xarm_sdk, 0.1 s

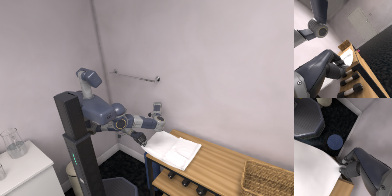R 544 -201 30, -9 -61 -79, 11 78 -61, 0, tips 14 37 125, 23 51 126, 4 53 124, -12 54 121, -28 49 109. L 292 -201 31, 0 -64 -76, 0 76 -64, 0, tips 15 -45 122, 19 -59 126, 3 -55 124, -13 -51 122, -27 -53 109. Camera -544 -1021 999, 68 60 -42, 63 -78 -8
right.set_servo_cartesian([543.7, -200.7, 30.2, -142.2, -0.1, 171.9])
right.set_gripper_position(0)
right.move_thumb(14.2, 36.9, 124.7)
right.move_index(22.6, 50.5, 125.8)
right.move_middle(4.1, 53.0, 123.8)
right.move_ring(-12.4, 54.2, 121.0)
right.move_little(-27.7, 49.0, 109.2)
left.set_servo_cartesian([291.7, -200.9, 30.8, -139.9, 0.3, -179.9])
left.set_gripper_position(0)
left.move_thumb(14.7, -45.0, 121.9)
left.move_index(18.7, -58.6, 126.0)
left.move_middle(3.3, -54.7, 124.0)
left.move_ring(-12.7, -50.8, 121.7)
left.move_little(-27.5, -52.6, 109.2)

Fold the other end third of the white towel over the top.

right.set_servo_cartesian([548.5, -181.8, 33.4, -142.3, -0.1, 172.0])
right.move_thumb(16.4, 52.3, 119.7)
right.move_index(20.1, 40.1, 121.9)
right.move_middle(4.1, 52.1, 123.4)
right.move_ring(-12.4, 54.1, 121.0)
right.move_little(-27.7, 49.3, 109.2)
left.set_servo_cartesian([295.5, -183.2, 33.2, -140.1, 0.2, -180.1])
left.set_gripper_position(2)
left.move_thumb(18.8, -67.9, 110.0)
left.move_index(19.5, -38.4, 117.9)
left.move_middle(4.1, -48.8, 121.2)
left.move_ring(-12.7, -50.7, 121.7)
left.move_little(-27.0, -53.2, 109.2)
